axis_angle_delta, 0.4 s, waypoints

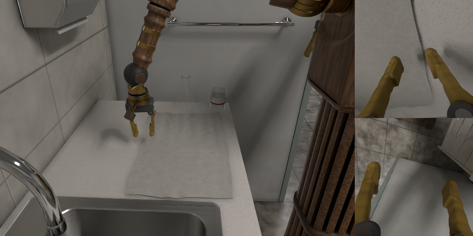R 363 27 257, -1 0 -100, 0 100 0, 100. L 72 686 62, 9 -3 -100, -7 100 -4, 38. Camera -712 521 538, 88 6 -47, 6 -100 -1

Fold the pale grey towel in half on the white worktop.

right position: 0.0 0.0 0.0
left position: 1.0 0.0 -1.0; rotation: -0.01 0.09 -1.00 3.9
